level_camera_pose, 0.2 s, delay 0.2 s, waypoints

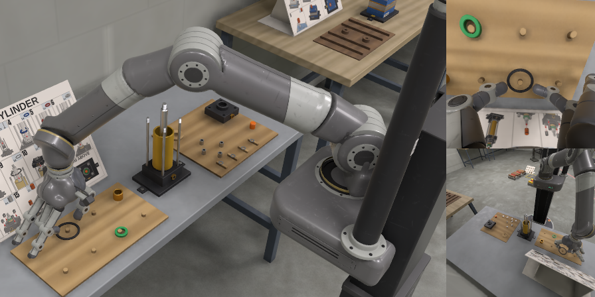R -300 1069 1008, 0 100 0, -62 0 -78, 47, tips 0 -37 165, 30 123 158, 0 33 167, -30 124 158. Base. Camera 1101, 6 62 79, 100 -10 0
R425767502500600500438500422047t500500500i500500500m500500500r500500500 B500500500

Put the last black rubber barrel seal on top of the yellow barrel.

R425767502500600500438500422056t500496499i500502498m500505500r500502499
